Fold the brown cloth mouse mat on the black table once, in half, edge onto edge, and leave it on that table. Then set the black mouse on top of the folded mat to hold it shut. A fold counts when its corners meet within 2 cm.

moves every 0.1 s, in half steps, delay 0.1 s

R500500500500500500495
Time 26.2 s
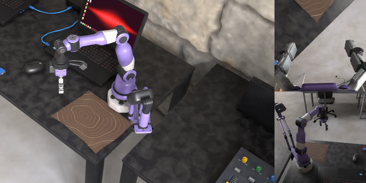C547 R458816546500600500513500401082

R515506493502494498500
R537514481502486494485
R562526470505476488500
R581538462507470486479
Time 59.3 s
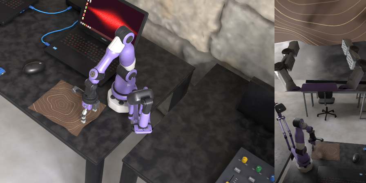C547 R489864547500600500553500585074

R500496500
hold
hold
R479492513500518500496
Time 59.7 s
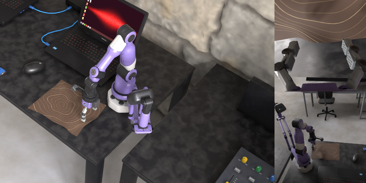C547 R488863547500600500553500584074

R456484529500540498489
R439482542500556498500
R428482549500564498483
R422484553502570498500
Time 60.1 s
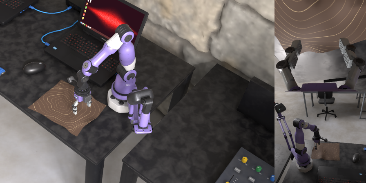C547 R476860556502600499582499558057

R420486552502572498495
R420494552502572498500
R420500554502572498497
R422506555502572498500
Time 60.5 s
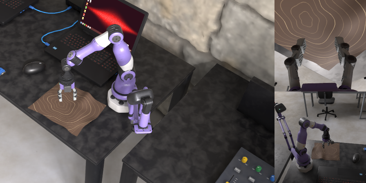C547 R458858567504600499600496506048

R422510553502570500500
R426512547502564500500
R435514541502558500500
R452514533502546500500
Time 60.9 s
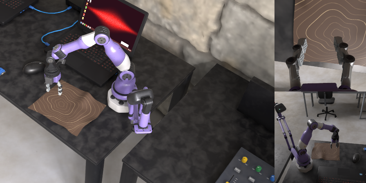C547 R442860578505600498591495458048

R466510522500530500500
R481506511500516500500
hold
hold
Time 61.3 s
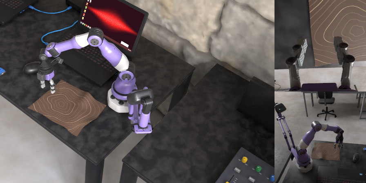C547 R438862581505600497584494445048

hold
R500518500
R500538502
R500542502
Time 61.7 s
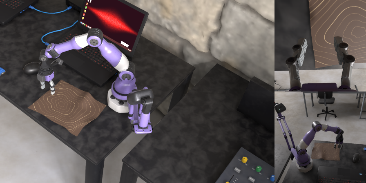C547 R437866581505600497584495446048

R500534502
R500524500
R500512500500500500493
R502504498
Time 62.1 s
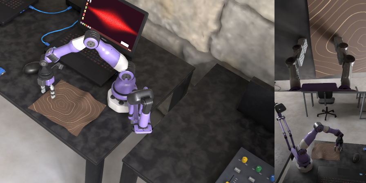C547 R437871581504600497584495445049

R506504496500500500488
hold
hold
hold
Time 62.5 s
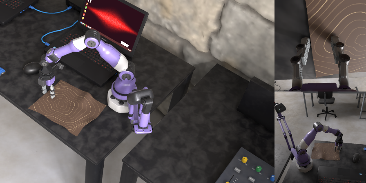C547 R438871581504600497584495445038

R502506498502500502500
R502502498509500515500
R502498498516500527496
R506496496520500531500
